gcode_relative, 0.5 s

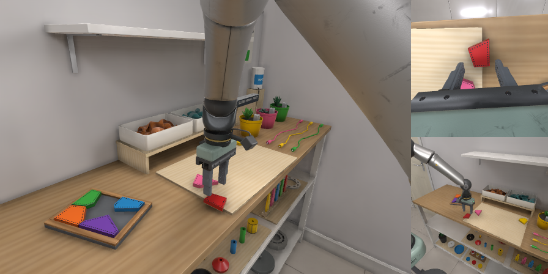R 483 -145 61, 0 0 -100, -3 100 0, 57. Base. Camera 178 301 401, 57 -74 -36, -79 -62 3

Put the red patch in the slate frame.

G91 G1 X-2.7 Y-2.4 Z-4.9 A0.1 B0.0 C-0.3 S56.9
